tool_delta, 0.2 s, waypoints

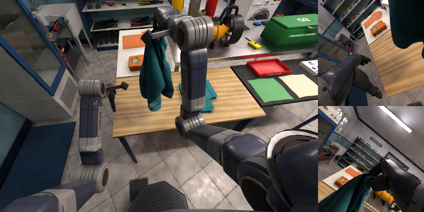R -4 229 519, -20 76 61, -24 -65 73, 1, tips 18 42 123, 24 60 127, 4 58 126, -12 51 121, -28 52 109. L -238 519 424, 0 100 0, 22 0 -98, 96, tips 15 12 123, 21 -106 124, 4 -106 125, -13 -107 122, -28 -104 102. Base. Camera 1603, -1 80 60, 100 1 0

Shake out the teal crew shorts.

R501540452501500500499t501525488i497480492m501489495r500499500l500500500 L500500500500500500500 B500500500
